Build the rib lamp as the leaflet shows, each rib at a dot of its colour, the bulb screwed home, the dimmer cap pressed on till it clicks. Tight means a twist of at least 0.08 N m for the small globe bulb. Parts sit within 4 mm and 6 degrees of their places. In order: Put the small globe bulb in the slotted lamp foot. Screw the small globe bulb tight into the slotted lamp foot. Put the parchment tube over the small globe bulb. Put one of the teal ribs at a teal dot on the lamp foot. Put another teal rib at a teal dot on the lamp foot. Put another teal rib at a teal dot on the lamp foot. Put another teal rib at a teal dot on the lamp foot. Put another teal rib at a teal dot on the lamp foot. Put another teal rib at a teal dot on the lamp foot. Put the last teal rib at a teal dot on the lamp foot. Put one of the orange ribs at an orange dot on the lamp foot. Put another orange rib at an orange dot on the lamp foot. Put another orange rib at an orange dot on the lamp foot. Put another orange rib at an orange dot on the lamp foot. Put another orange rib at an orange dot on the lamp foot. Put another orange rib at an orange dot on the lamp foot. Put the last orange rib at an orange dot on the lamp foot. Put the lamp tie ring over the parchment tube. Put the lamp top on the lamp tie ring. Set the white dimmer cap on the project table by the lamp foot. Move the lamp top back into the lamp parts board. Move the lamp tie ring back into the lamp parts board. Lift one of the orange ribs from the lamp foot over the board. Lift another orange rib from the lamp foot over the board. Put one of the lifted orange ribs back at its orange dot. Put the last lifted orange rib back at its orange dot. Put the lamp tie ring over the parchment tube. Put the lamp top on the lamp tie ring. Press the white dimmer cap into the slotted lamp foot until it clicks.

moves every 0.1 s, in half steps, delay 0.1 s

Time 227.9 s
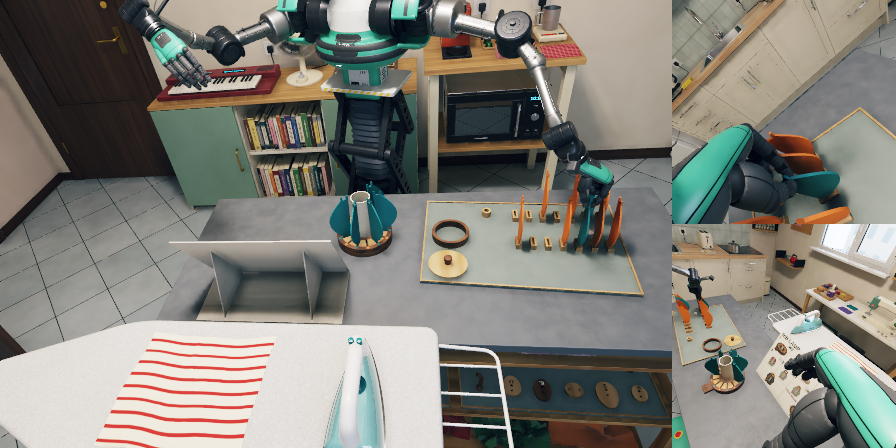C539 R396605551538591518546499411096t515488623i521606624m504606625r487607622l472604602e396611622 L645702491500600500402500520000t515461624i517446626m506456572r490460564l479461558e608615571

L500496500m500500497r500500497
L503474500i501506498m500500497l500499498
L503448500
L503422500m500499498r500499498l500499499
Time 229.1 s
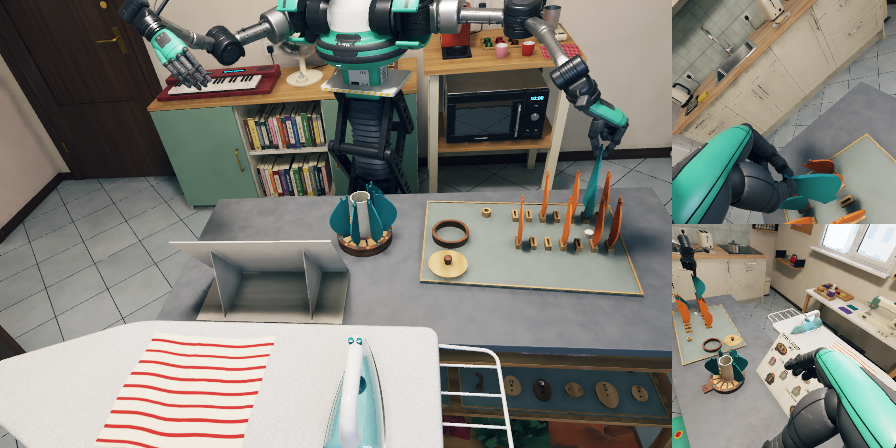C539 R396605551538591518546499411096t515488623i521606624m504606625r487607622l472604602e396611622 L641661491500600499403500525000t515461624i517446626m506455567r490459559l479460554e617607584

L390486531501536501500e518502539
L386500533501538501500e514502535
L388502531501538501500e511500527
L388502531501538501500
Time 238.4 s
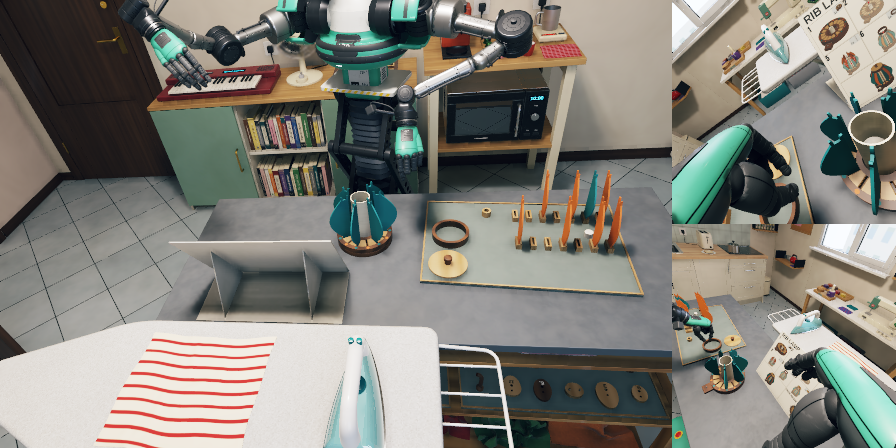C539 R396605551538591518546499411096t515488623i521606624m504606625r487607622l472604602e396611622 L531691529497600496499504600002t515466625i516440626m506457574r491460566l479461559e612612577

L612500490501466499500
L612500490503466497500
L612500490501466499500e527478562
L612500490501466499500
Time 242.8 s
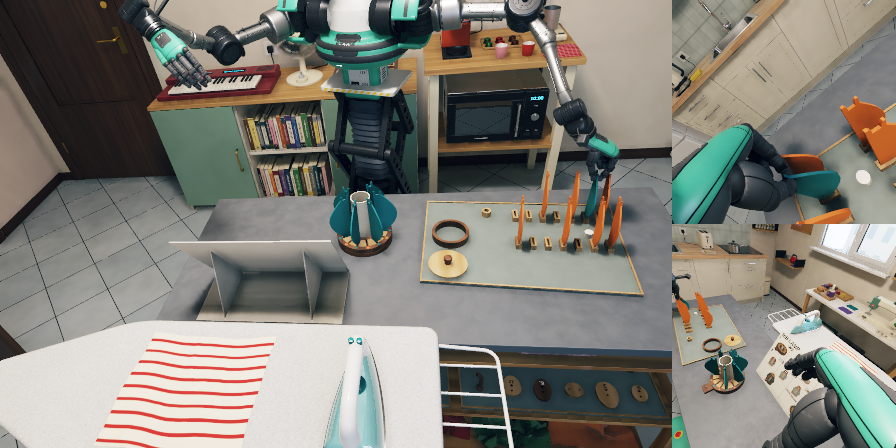C539 R396605551538591518546499411096t515488623i521606624m504606625r487607622l472604602e396611622 L662702519500600500402500521000t515460624i516445625m506457572r491460564l479461558e620606593

L500496500m500500497r500500497l501499498
L500474500
L500448500m500500497r499499498l500499498
L500418503e512482545
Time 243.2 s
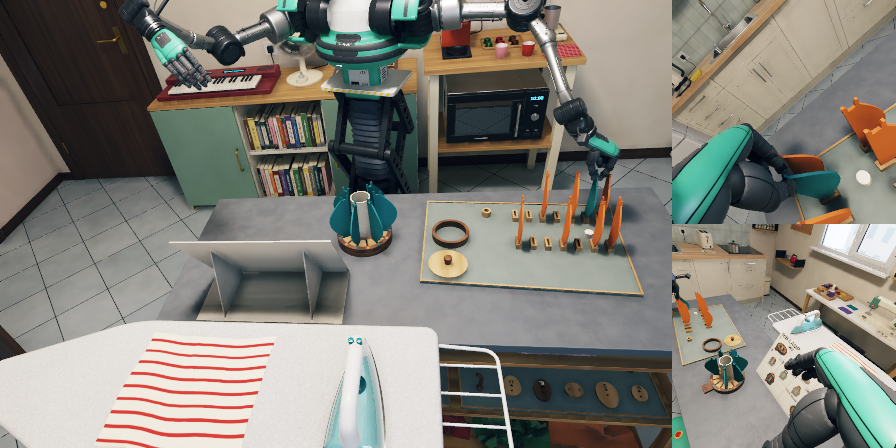C539 R396605551538591518546499411096t515488623i521606624m504606625r487607622l472604602e396611622 L662701519500600500402500521000t515461624i516446626m506457569r491460561l479460555e621605594

L500400503e513484551
L501388501e510482548
L499384499e507482539
L494384500501496501500e504482531
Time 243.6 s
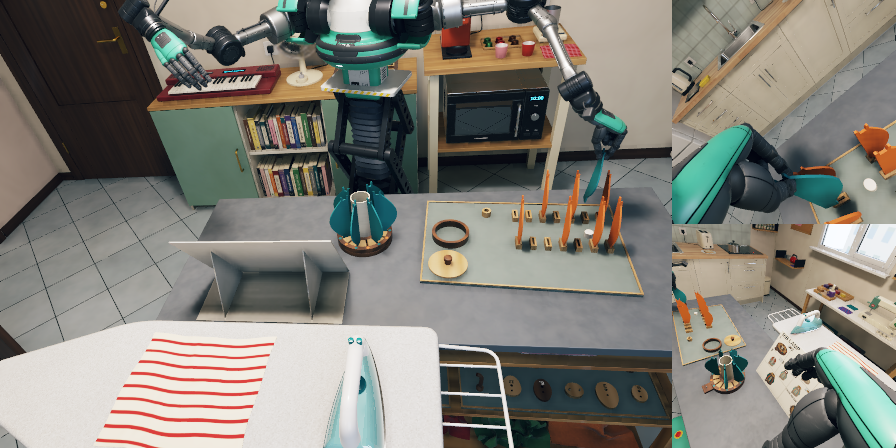C539 R396605551538591518546499411096t515488623i521606624m504606625r487607622l472604602e396611622 L662681519500600500402500520000t515460624i516446626m506457567r490459560l479460554e623602603

L485388507500490500500e503488525
L455416524500474500500
L426446540500456500500
L405474551501442499500
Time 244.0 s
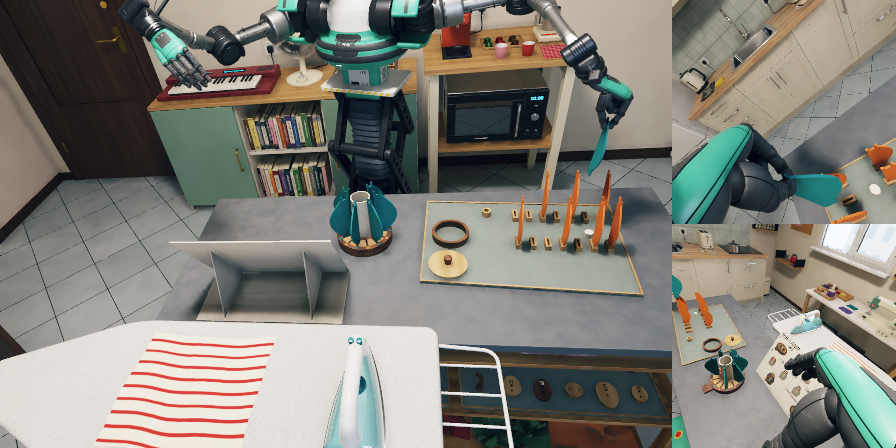C539 R396605551538591518546499411096t515488623i521606624m504606625r487607622l472604602e396611622 L658660521500600499401500512000t515460624i516446626m506457567r490459560l479460554e624599609

L397490554501436499500e498504484
L392498552503434500500e497502475
L391500548503434500500e493490466
L391500542503432500500e489482454
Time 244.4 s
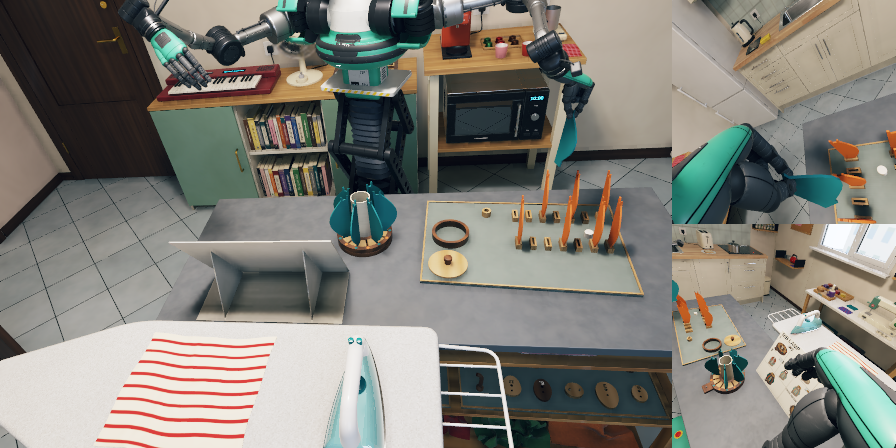C539 R396605551538591518546499411096t515488623i521606624m504606625r487607622l472604602e396611622 L634656533501600499407501464000t515460624i516446626m506457567r490459560l479460554e623597607

L388500537503432500500e486482448
L385500531504430501500e482478441
L383500527504430501500e477472440
L383502521503430500500e476480441
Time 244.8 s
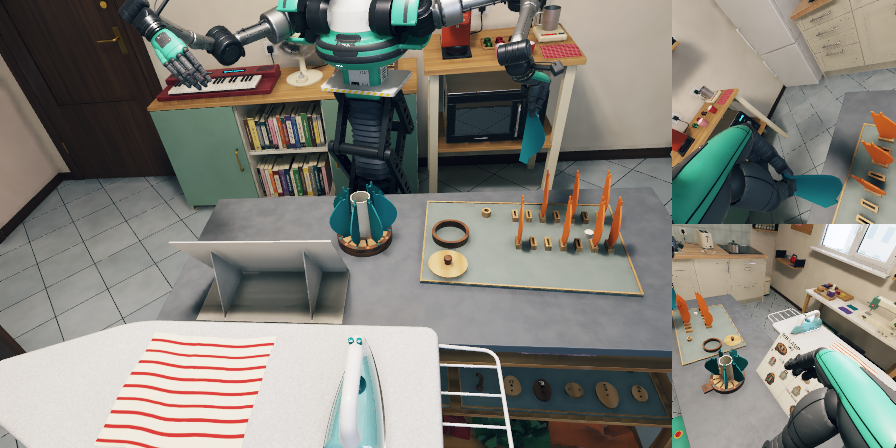C539 R396605551538591518546499411096t515488623i521606624m504606625r487607622l472604602e396611622 L611656539502600500434501425000t515460624i516446626m506457567r490459560l479460554e620592596

L383502519503430500500e479498447
L382500517503430503500e482506455
L382500517503430503500e483504462
L382500517501430501500e485500469
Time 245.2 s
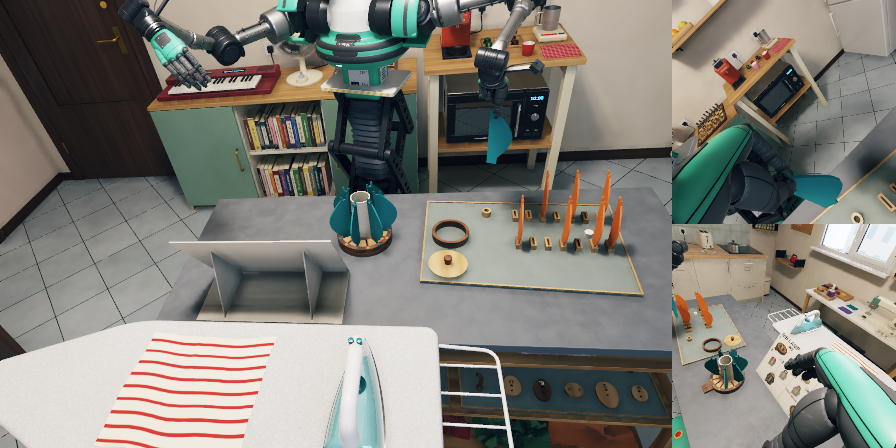C539 R396605551538591518546499411096t515488623i521606624m504606625r487607622l472604602e396612622 L587656542502600502476502403000t515460624i516446626m506457567r490459560l479460554e616592587

L382500517501430501500e489514473
L383500516501430501500e495522482
L382500514502430504500
L380500510502430504500
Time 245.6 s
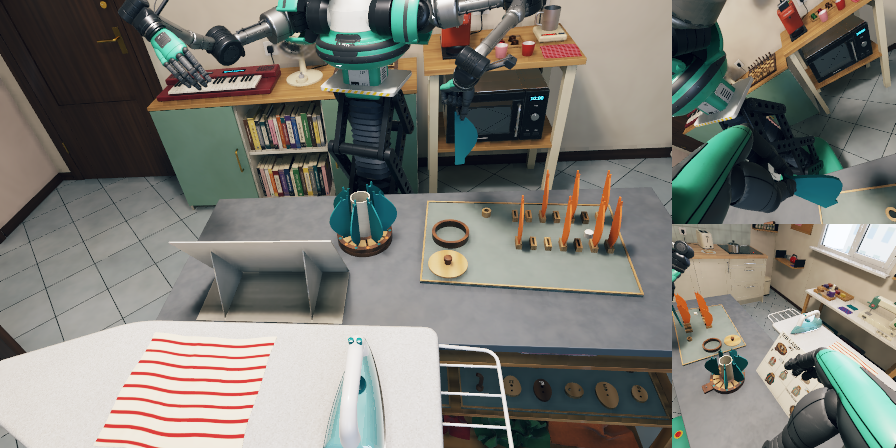C539 R396605551538591518546499411096t515488623i521606624m504606625r487607622l472604602e396611622 L566656545501600503518502402000t515460624i516446626m506457567r490459560l479460554e615594583

L379500509500430503500
L378500506500430503500
L378500500500430503500
L380500496502430504500
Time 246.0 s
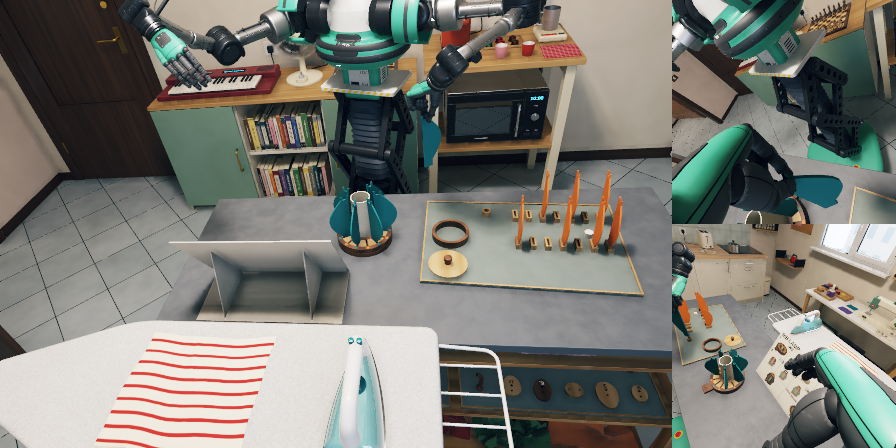C539 R396605551538591518546499411096t515488623i521606624m504606625r487607622l472604602e396611622 L539655546499600502566503425000t515460624i516446626m506457567r490459560l479460554e614603579

L378500495500430503500
L378498489500430503500
L377498485499432504500
L379498482499434504500
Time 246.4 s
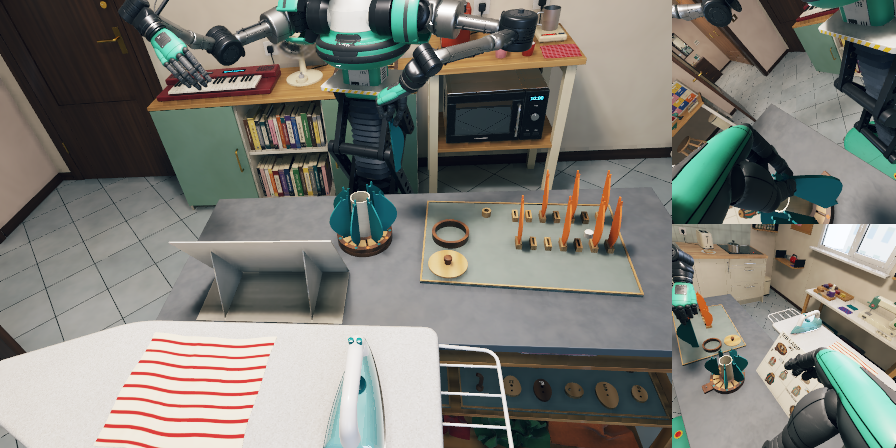C539 R396605551538591518546499411096t515488623i521606624m504606625r487607622l472604602e396611622 L516655544497600502593503464000t515460624i516446626m506457567r490459560l479460554e608621572

L385498482499436504500t502494499i501507498m500499500r500499499
L402496484499446504500
L426496488497460503500
L459498494497478503500
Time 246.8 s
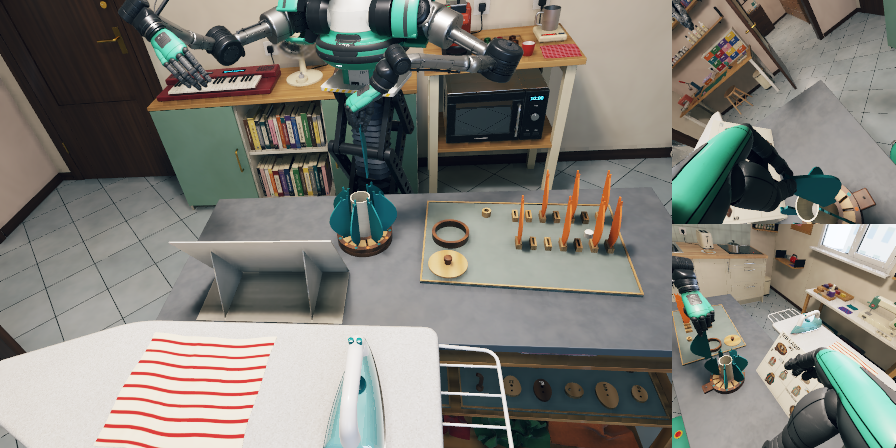C539 R396605551538591518546499411096t515488623i521606624m504606625r487607622l472604602e396611622 L495655540496600501600504503000t515461625i516446626m506456566r490458559l479460554e595632564

L484500499
hold
hold
L500500500
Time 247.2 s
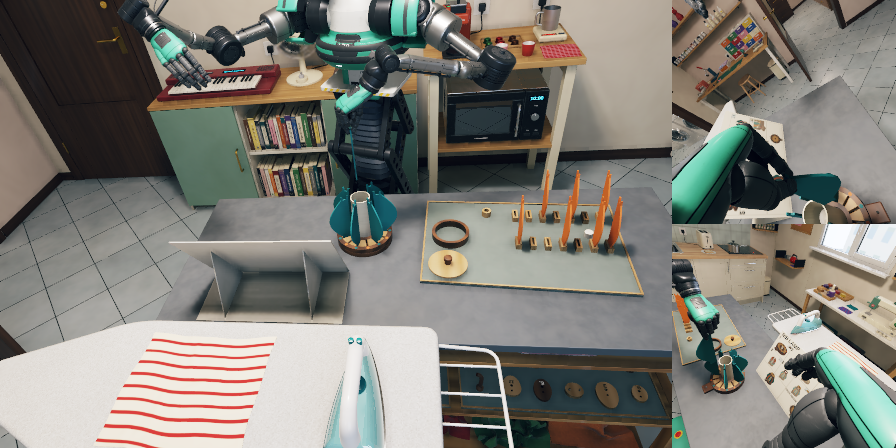C539 R396605551538591518546499411096t515488623i521606624m504606625r487607622l472604602e396611622 L491655540495600499599505509000t515461625i516446626m506456566r490458559l479460554e594633564

hold
hold
L497500500
hold
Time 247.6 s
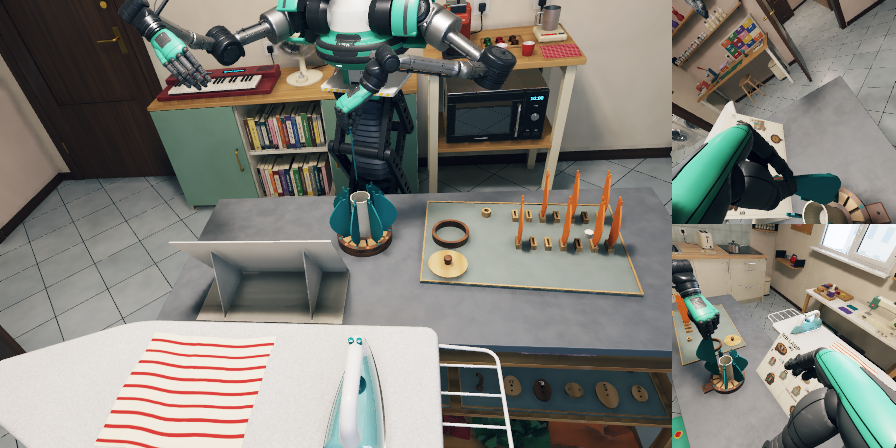C539 R396605551538591518546499411096t515488623i521606624m504606625r487607622l472604602e396611622 L491655540495600499599505509000t515461625i516446626m506456566r490458559l479460554e594633564

L500500500
hold
hold
L500518500503496500500e497520509
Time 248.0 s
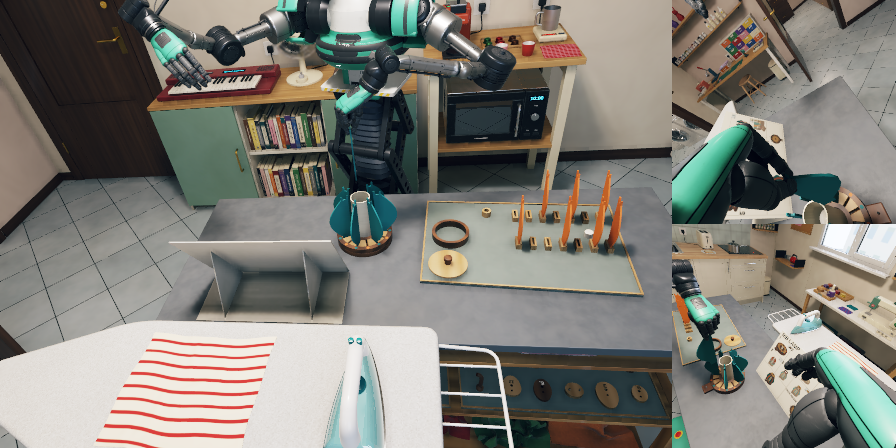C539 R396605551538591518546499411096t515488623i521606624m504606625r487607622l472604602e396611622 L491655539495600499599506509000t515461625i516446626m506456566r490458559l479460554e594633563

L501540499506492500500e493546519
L501570499506490500500e501550528
L503594497506490500500
L501604499
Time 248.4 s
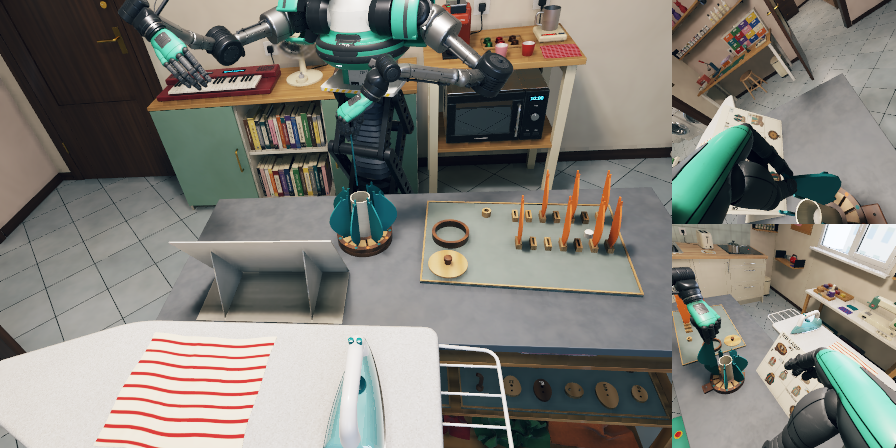C539 R396605551538591518546499411096t515488623i521606624m504606625r487607622l472604602e396612622 L491663539494600502599505514000t515461625i516446626m506456566r490458559l479460554e593640567

L501606501500498500500
L500600500
L499592501
L499568501
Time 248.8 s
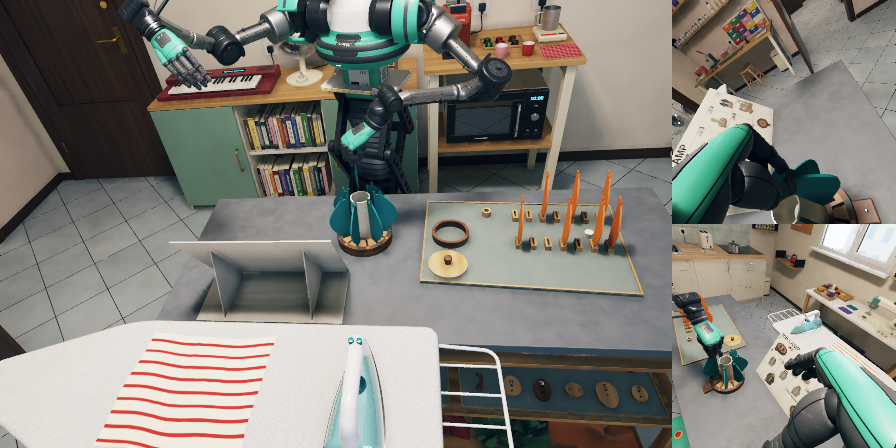C539 R396605551538591518546499411096t515488623i521606624m504606625r487607622l472604602e396611622 L491687539495600503598505517000t515461625i516446626m506456566r490458559l479460554e594647573

L501542501
L500518500
hold
hold
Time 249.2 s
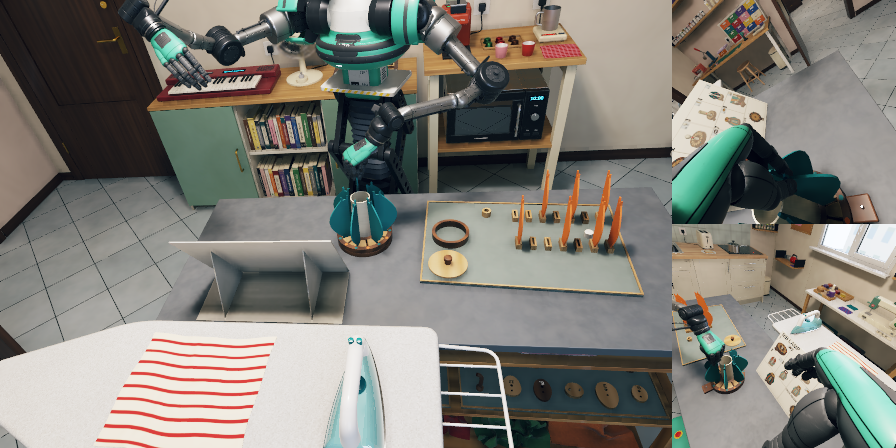C539 R396605551538591518546499411096t515488623i521606624m504606625r487607622l472604602e396611622 L492695539495600503598505517000t515461625i516446626m506456566r490458559l479460554e594649574

hold
hold
hold
L501498501
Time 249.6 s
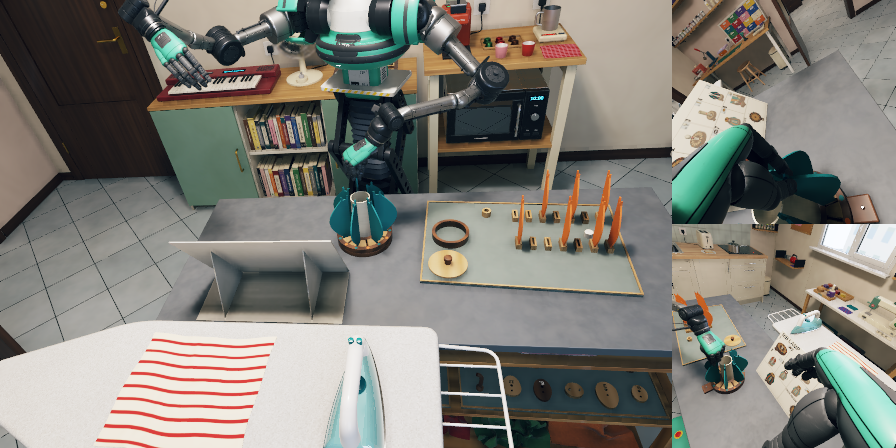C539 R396605551538591518546499411096t515488623i521606624m504606625r487607622l472604602e396611622 L491695539495600503598505517000t515461625i516446626m506456566r490458559l479460554e594649574

hold
hold
hold
L503506500501500501500
